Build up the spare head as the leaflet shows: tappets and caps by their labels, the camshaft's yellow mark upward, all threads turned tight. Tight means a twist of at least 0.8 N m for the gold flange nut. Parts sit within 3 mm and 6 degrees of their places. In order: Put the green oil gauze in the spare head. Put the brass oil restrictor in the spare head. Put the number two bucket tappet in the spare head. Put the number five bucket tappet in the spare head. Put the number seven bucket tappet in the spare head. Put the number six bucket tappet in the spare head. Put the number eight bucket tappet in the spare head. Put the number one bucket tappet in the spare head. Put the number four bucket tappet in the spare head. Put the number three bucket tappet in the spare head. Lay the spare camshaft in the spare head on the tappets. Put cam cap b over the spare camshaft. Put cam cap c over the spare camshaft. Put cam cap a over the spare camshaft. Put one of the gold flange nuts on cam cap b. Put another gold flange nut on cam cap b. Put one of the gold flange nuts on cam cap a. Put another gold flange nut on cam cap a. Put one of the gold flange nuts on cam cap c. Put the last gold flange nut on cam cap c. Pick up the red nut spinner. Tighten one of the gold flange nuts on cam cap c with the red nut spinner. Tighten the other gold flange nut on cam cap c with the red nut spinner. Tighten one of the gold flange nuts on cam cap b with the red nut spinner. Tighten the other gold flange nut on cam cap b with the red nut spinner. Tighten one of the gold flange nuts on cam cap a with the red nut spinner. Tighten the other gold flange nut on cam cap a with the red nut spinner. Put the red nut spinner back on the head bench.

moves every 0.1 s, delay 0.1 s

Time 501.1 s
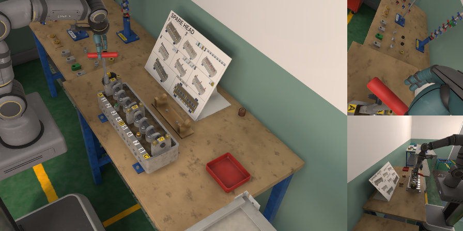C545 R435696533501597476498524597081t513491604i518587605m503587605e377629472

R507497499
R512498498495500500500
R519499494498498500500
R524500487499497500500
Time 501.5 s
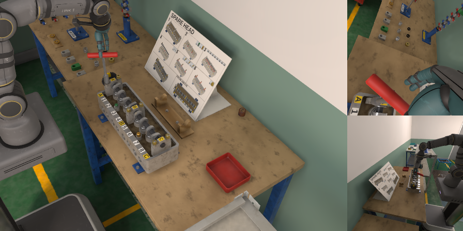C545 R438695532500594466499534594081t513491604i518587605m503587605e382630475

R526500473500495500500
R523500459500494500500
R505500451500493500500
R485499452500493500500
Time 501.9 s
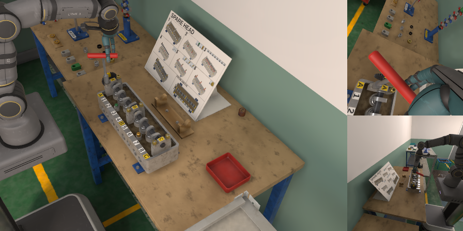C545 R444695524502594466494534594081t513491604i518588604m503587605e383630474

R465500469500492500500i500498501
R455500487500493500500
R463500498499494500500i500498501
R478500502
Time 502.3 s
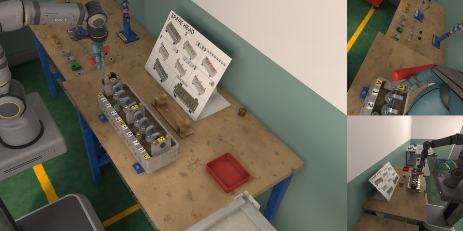C545 R433695515506594466486534593081t513491604i518587605m503587605e370628468

hold
Ri500501500
R500500500
hold
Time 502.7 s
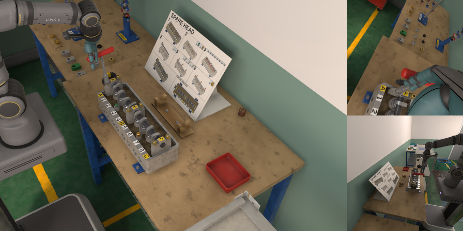C545 R431695515506594466485535593081t513491604i517586605m503587605e369628468

R499500503
R495500518500498500500
R492500535500496500500
R503500547500493500500
R519501548501493500500
